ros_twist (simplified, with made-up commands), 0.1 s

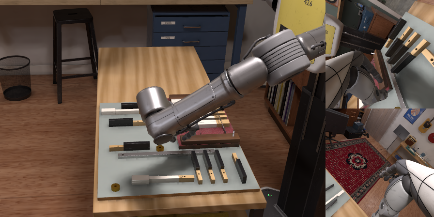R 595 -318 503, 0 0 -100, 100 0 0, 104, tips 9 -10 133, 25 112 135, 7 113 135, -11 113 131. L 581 109 87, -6 -50 -87, 100 -9 -2, 9, tips 16 -33 134, 16 -68 136, 7 -47 80, -11 -43 71. Camera 1038 1061 810, -33 -79 -51, -93 37 3

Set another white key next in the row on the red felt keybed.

right_twist: {linear: {x: 0.000, y: 0.003, z: 0.001}, angular: {x: 0.00, y: 0.00, z: 0.00}}
right_gripper: {position: 0.104}
right_thumb: {thumb_x: 0.000, thumb_y: 0.000, thumb_z: 0.000}
right_index: {index_x: 0.000, index_y: 0.000, index_z: 0.000}
right_middle: {middle_x: 0.000, middle_y: 0.000, middle_z: 0.000}
right_ring: {ring_x: 0.000, ring_y: 0.000, ring_z: 0.000}
left_twist: {linear: {x: 0.086, y: 0.083, z: 0.001}, angular: {x: 0.35, y: 0.04, z: 1.30}}
left_gripper: {position: 0.008}
left_thumb: {thumb_x: 0.000, thumb_y: 0.000, thumb_z: 0.000}
left_index: {index_x: 0.000, index_y: 0.000, index_z: 0.000}
left_middle: {middle_x: 0.000, middle_y: 0.000, middle_z: 0.000}
left_ring: {ring_x: 0.000, ring_y: 0.000, ring_z: 0.000}
